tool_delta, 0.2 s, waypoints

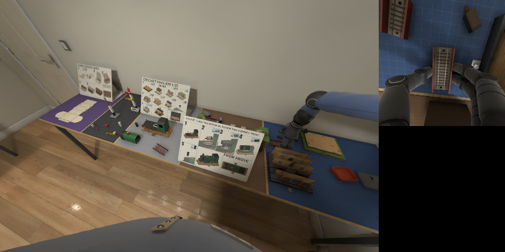R 619 722 504, 0 100 0, -26 0 -97, 42, tips 0 -32 177, 15 33 178, -15 32 178. Base. Camera 749, 0 73 68, 100 1 0

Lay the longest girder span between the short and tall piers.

R499502466500500501481t500522492i500484495m500484495 B500500500
